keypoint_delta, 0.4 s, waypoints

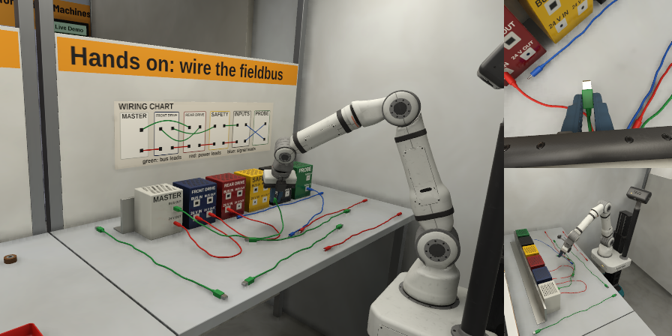R 108 403 1353, -6 88 47, 99 -1 14, 14. Base. Camera 510, 1 21 98, 100 -6 0

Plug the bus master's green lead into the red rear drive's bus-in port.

R447490480468500475434500487
